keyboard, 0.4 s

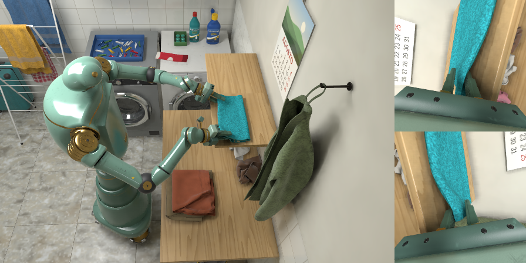R 187 1169 868, 88 37 30, 37 -93 7, 22. L 169 1168 1098, 91 37 -20, -37 93 2, 22. Base. Camera 2450, 3 80 60, 100 -3 0

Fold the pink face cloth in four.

R> r2 s19 L> a2 w22
